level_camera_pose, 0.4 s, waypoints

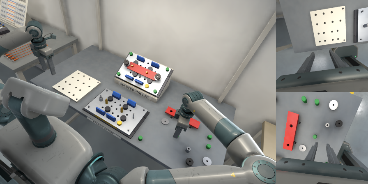R 278 758 474, -1 100 0, -37 0 -93, 38. L -485 681 817, 0 100 0, 86 0 -52, 66. Base. Camera 867, 7 71 71, 100 -9 0
R569690368499600500463500407038 L379670454500600500586500448066 B500500500

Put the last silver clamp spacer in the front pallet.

R589698357500600500449500414038
